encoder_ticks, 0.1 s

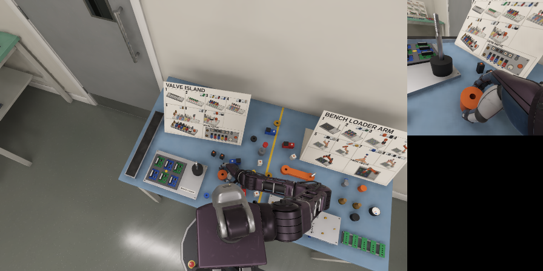R joints 23 45 -79 110 -2 -34 92, 342 -27 843, -9 49 -87, 98 18 0, 44, tips 13 10 104, 20 66 105, 5 67 105, -8 34 55, -18 32 50. Torso joints 801. Base. Camera 7 44 2076, 41 1 -91, -5 -100 -3
2310,2562,1148,3299,2024,1664,3096,44,13,10,104,20,66,105,5,67,105,-8,34,55,-18,32,50,801,0,0,2048

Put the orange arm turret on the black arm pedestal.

2310,2562,1148,3299,2024,1664,3096,27,14,26,102,19,57,104,5,58,103,-8,34,50,-16,32,46,801,0,0,2048
